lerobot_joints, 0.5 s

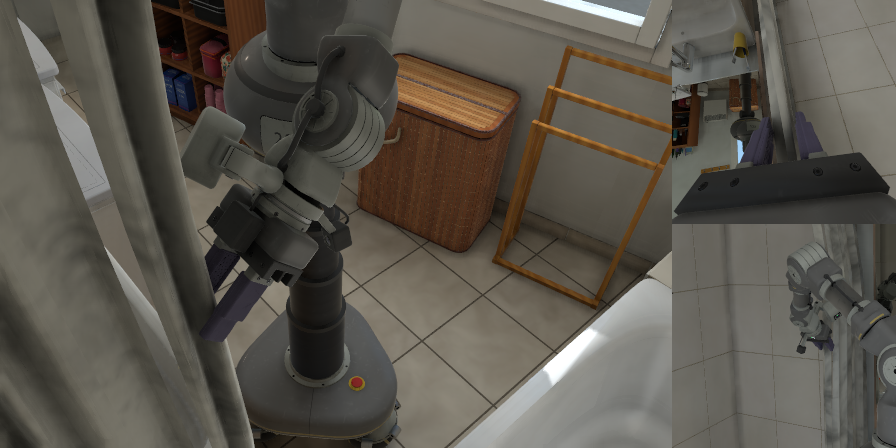R joints -35 48 -38 89 -36 24 90, 693 -18 1394, 55 -53 -65, 70 71 1, 33. Torso joints 505. Camera 1055 138 1893, -71 -6 -71, -9 100 1
{"j1.pos": -35.3, "j2.pos": 48.4, "j3.pos": -38.0, "j4.pos": 89.5, "j5.pos": -35.5, "j6.pos": 24.2, "j7.pos": 89.6, "grip.pos": 35, "t1.pos": 505.0}

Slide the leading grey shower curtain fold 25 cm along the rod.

{"j1.pos": -53.7, "j2.pos": 44.4, "j3.pos": -45.6, "j4.pos": 103.0, "j5.pos": -36.8, "j6.pos": 25.8, "j7.pos": 99.8, "grip.pos": 24, "t1.pos": 505.0}
